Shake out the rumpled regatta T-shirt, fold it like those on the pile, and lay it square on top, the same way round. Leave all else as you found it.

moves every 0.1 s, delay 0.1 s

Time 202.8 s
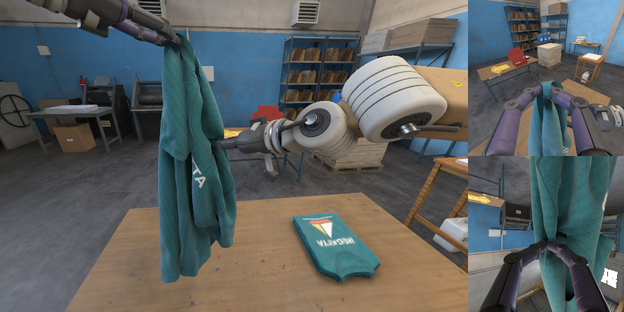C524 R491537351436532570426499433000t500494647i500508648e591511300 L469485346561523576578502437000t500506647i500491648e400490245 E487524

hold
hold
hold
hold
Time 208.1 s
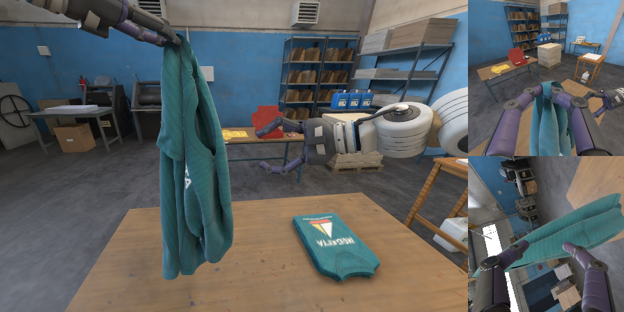C524 R514540345418534547515591461056t500463646i500536647e620529286 L469485347561523576578502437000t500506647i500491648e399490245 E487524

R502502498512491492500
R503503498513491491500e500498499
R502503499513491491500
R502502499513491492500
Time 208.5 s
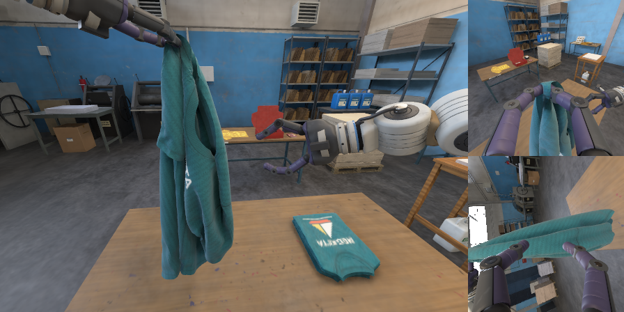C524 R516542345417536543530593480056t500463646i500536647e621529285 L469485347561523576578502437000t500506647i500491648e399490245 E487524

R502502499514491493500
R502503500515491494500
R503504500515491495500
R503504500515492496500
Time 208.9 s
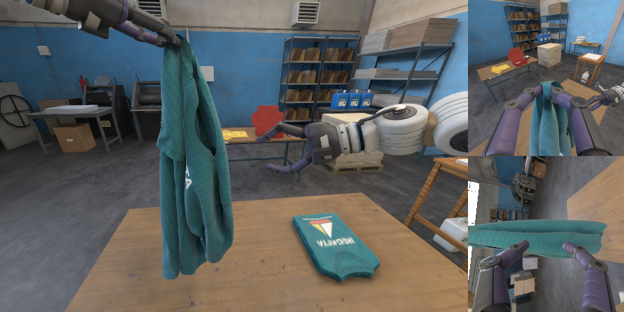C524 R517543345415536539540591504056t500463646i500536647e622531285 L469485347561523576578502437000t500506647i500491648e399490245 E487524

R502503501515492496500
R501504501515491496500
R501505501515491496500
R501506501515491496500
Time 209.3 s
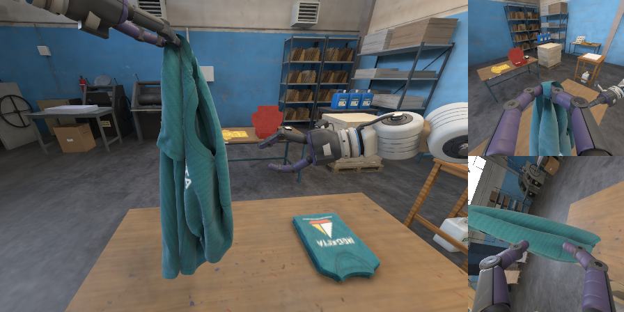C524 R518546347412533535543585529056t500463646i500536647e623533285 L469485347561523576578502437000t500506647i500491648e399490245 E487524

R501506502516491496500
R501506503515491496500
R501506503515492496500
R500507503515492496500
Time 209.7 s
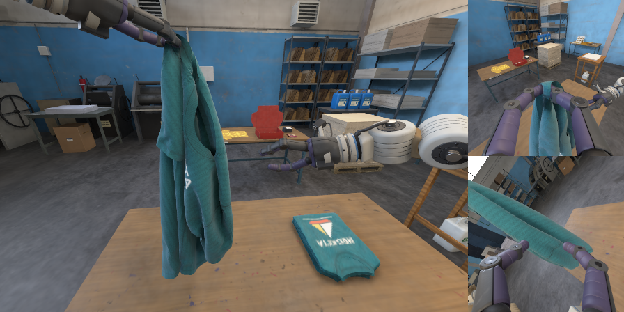C524 R519549348410531531543574552056t500463646i500536647e623535285 L469485347561523576578502437000t500506647i500491648e399490245 E487524

R500507504515491496500
R500508504515491495500
R500508504515492496500
R500509504515491496500
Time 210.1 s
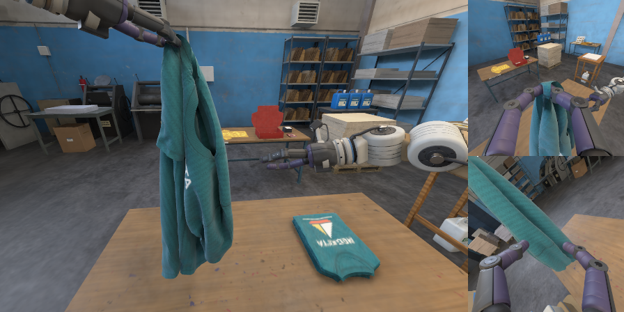C524 R519552350408530526539557572056t500463646i500536647e621536287 L469485347561523576578502437000t500506647i500491648e399490245 E487524

R500509504515491496500e493496507
R500508504515492496500e493497507
R499508504516492496500
R499509503516491495500
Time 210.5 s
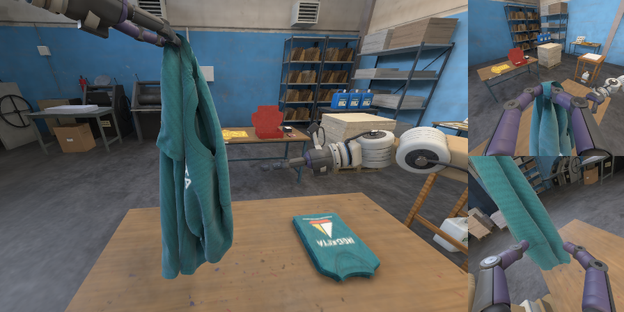C524 R519556353407530521532538587056t500463646i500536647e619535289 L469485347561523576578502437000t500506647i500491648e399490245 E487524

R499509504515491495500
R498509504515491496500
R497509504514492496500e488486508
R497507502512493496500e487478506
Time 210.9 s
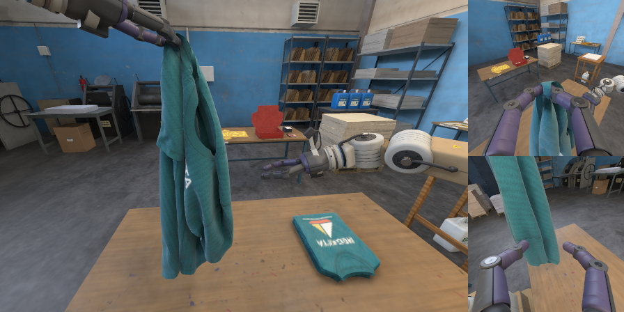C524 R519561355407532516521516596056t500463646i500536647e616533292 L469485347561523576578502437000t500506647i500491648e399490245 E487524

R498504501510495497500e488480505
R499502500e491488504
Re495496503
R500499498500500500500
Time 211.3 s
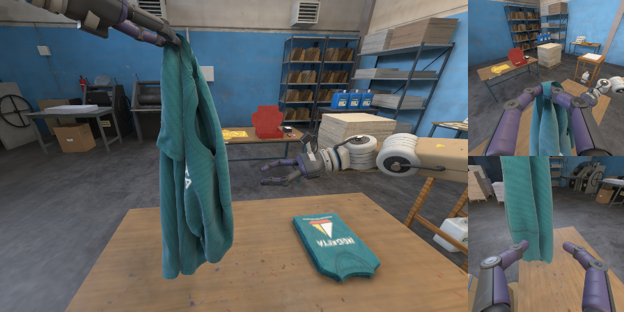C524 R519563356407534514516504599056t500463646i500536647e613527293 L469485346561523576578502437000t500506647i500491648e400490245 E487524

hold
hold
hold
hold
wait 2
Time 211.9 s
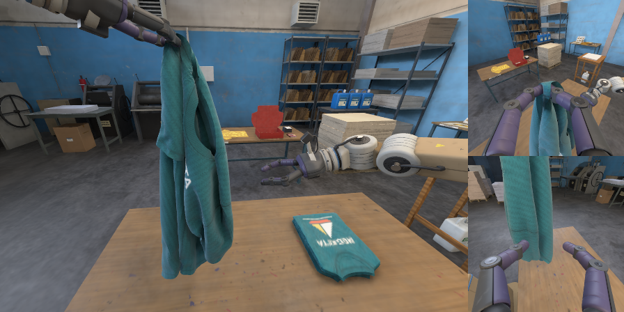C524 R519563356407534514516504599056t500463646i500536647e613527293 L469485346561523576578502437000t500506647i500491648e399490245 E487524

hold
R498498496500502500500 L499498498500497500500
R498498493500504500500 L498498499500494500500
R498498490499507499500 L499498499501491500500
R498498487498508499500 L500499499501489500500
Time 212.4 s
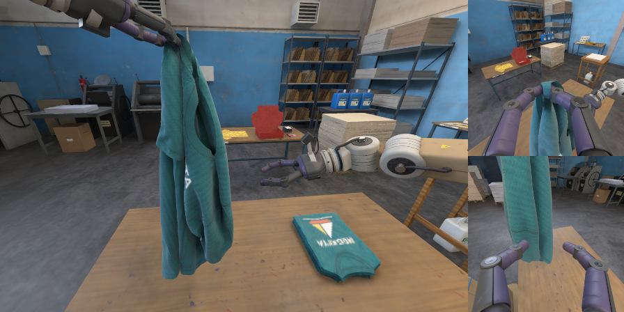C524 R519563354408534518521505598056t500463646i500536647e615527291 L469485347555523580582502443000t500506647i500491648e401488244 E487524

R497498486498509499500e510504491 L500499500500488500500
R496498486498509500500e509506492 L500499500500487500500
R496498487498509499500e508505493 L499498500500487500500
R497497487498508499500 L499498500500487500500
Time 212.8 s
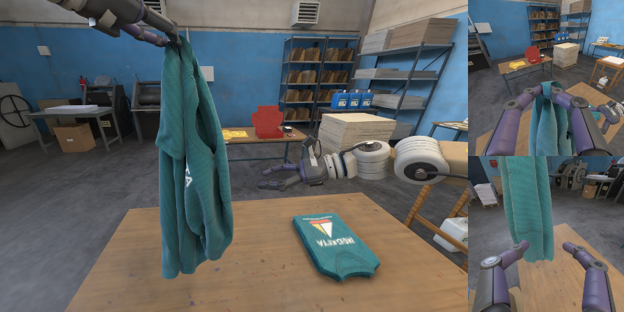C524 R518563350411535529534507594056t500463646i500536647e619529287 L469485348541523588591502458000t500506647i500491648e408485242 E487524

R497498486498509499500 L499498500500487500500
R497498486498509499500 L500499500500487500500
R497498487498509500500e504503496 L499499500501487500500
R496498487498509500500e503504498 L499499500501487500500
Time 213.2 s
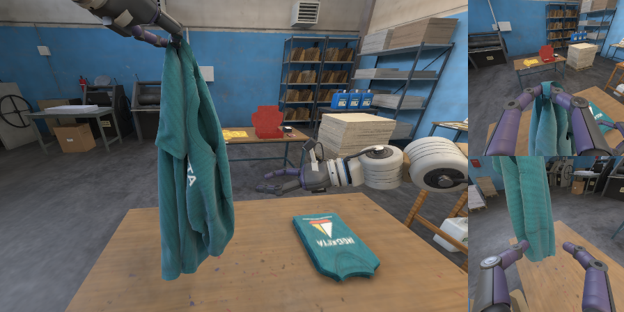C524 R517563345416537539546510588056t500463646i500536647e622529284 L468485350524523594597502475000t500506647i500490648e417482241 E487524

R496498487498509499500e501501499 L499499500500487500500
R497497487498508499500e500498499 L499499500500488500500
R496497486498508499500 L499499500500487500500
R496497486498509499500 L499498500500487500500
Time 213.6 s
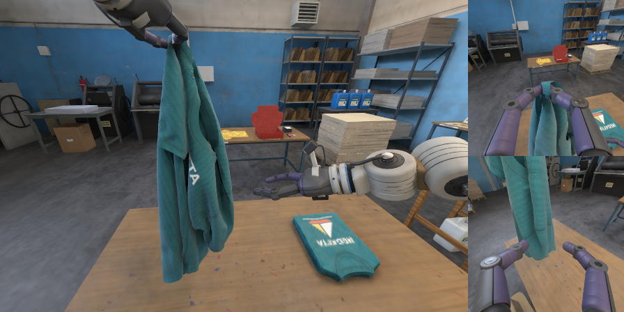C524 R516562341422539548556512582056t500463646i500536647e622529283 L467485351507523597600502493000t500506647i500490648e429481241 E487524

R496498488499508499500 L499499500500489500500e527506509
R497498490499505500500 L499499500501492500500
R497498494500503500500
R498499497
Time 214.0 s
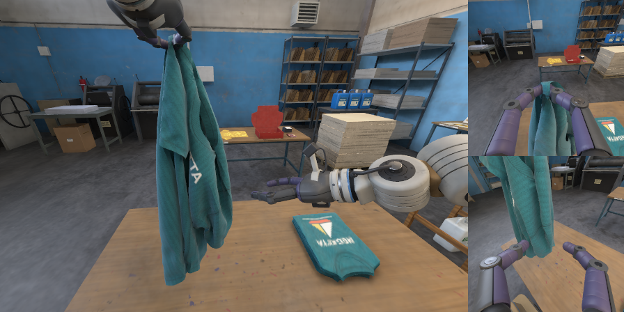C524 R515562338426540554563513576056t500463646i500536647e621526283 L467485352496523597600502504000t500506647i500490648e436483243 E487524

L498498497500499500500
hold
hold
hold
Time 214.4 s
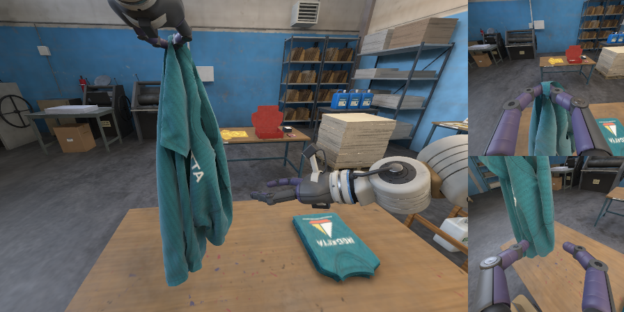C524 R515562338426540555563513576056t500463646i500536647e621526283 L467485352495523597600502505000t500506647i500490648e437483243 E487524

hold
R498498499 L497499498
R497498498
hold
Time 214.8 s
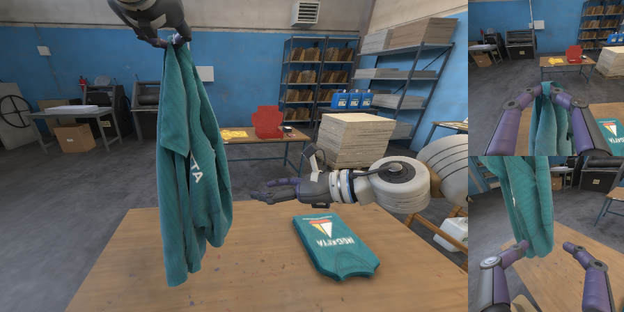C524 R515562338426540555563513576056t500463646i500536647e620526284 L467485352495523597600502505000t500506647i500490648e437483243 E487524

hold
hold
hold
hold
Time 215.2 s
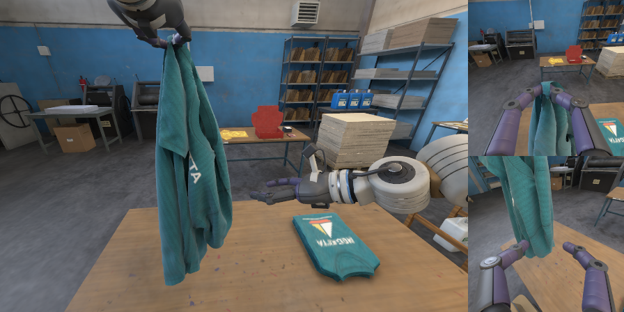C524 R515562338426540555563513576056t500463646i500536647e620526284 L467485352495523597600502505000t500506647i500490648e437483243 E487524

hold
hold
hold
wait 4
R493501503501501500500t500506500i500494500
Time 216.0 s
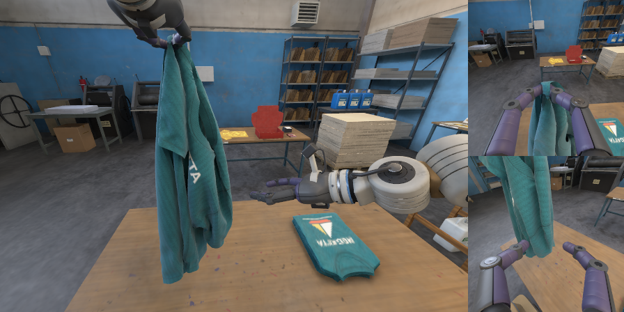C524 R515562338426540555563513576056t500463646i500536647e620526284 L467485352495523597600502505000t500506647i500490648e437483243 E487524

R486504507502502499500t500512500i500488500
R478507510503503498500t500512500i500488500
R473508511503505499500t500504499i500494499
R471508511504505499500t500512496i500483495
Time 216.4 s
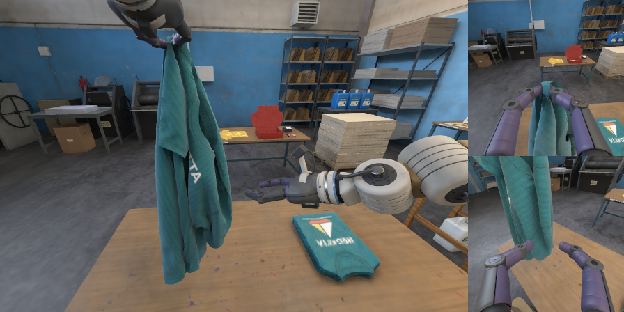C524 R509565342429539558566510574035t500475646i500526647e611522292 L467485352495523597600502505000t500506647i500490648e437483243 E487524

R473507510504505499500t500504499i500494499
R477506509504504499500t500510497i500487496
R483504507503504499500t500496502i500506502
R490501503i500507502
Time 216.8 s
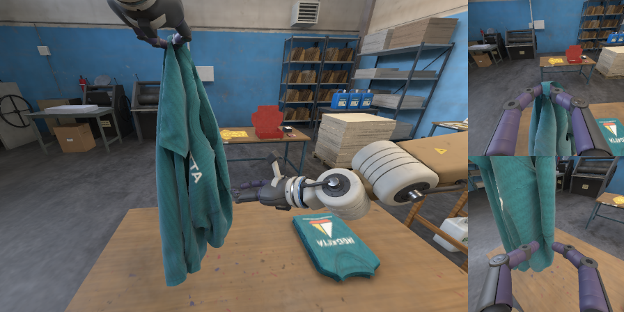C524 R499568347433538564571505570015t500483644i500515644e599519300 L467485352495523597600502505000t500506647i500490648e438483242 E487524

R496499500501501500500
hold
Ri500501501
hold
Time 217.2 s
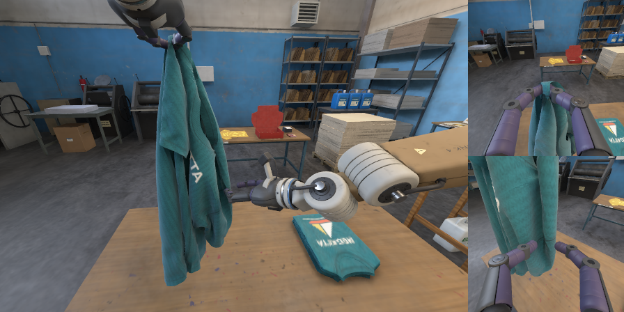C524 R498569348434537566572504569029t500477646i500523646e597519301 L467485352495523597600502505000t500506647i500490648e437483242 E487524

hold
hold
hold
hold
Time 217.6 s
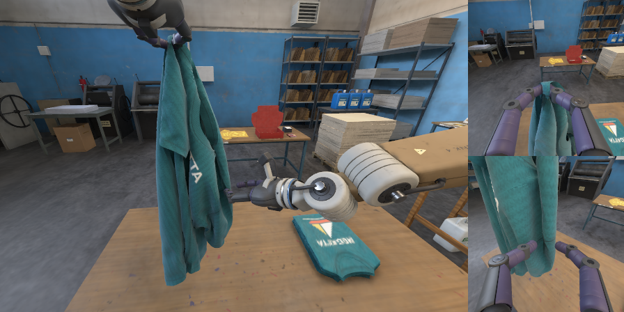C524 R498569348434537566572504569029t500477646i500523647e597519301 L467485352495523597600502505000t500506647i500490648e437483242 E487524

hold
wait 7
R493502502
R487505506e486501508
R485506510
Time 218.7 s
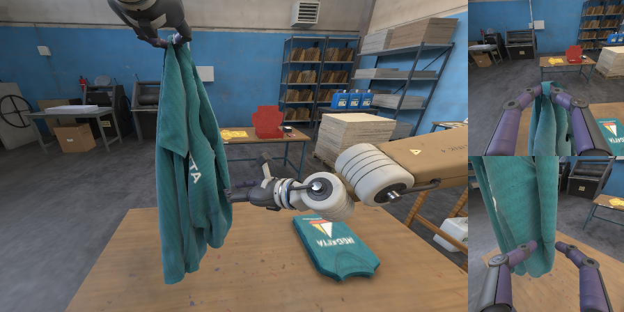C524 R495570349434537566572504569029t500477646i500523647e594519303 L467485352495523597600502505000t500506647i500490648e437483243 E487524

R488506510
R493504505
R497500500
hold
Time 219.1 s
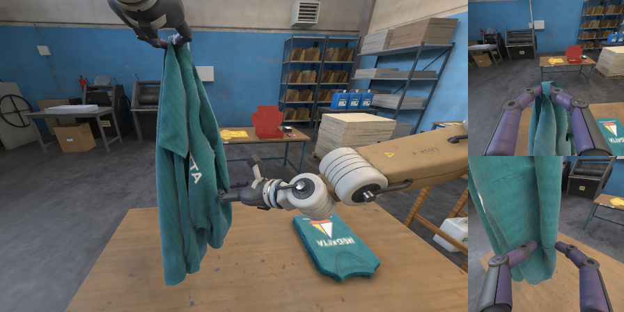C524 R492572352434537566572504569029t500477646i500523647e592521305 L467485352495523597600502505000t500506647i500490648e438483242 E487524

hold
hold
hold
L498499498
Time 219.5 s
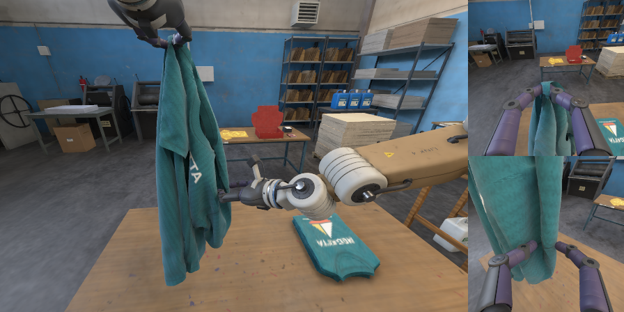C524 R492572352434537566572504569029t500477646i500523647e591521305 L467485352495523597600502505000t500506647i500490648e437483242 E487524

hold
hold
hold
hold
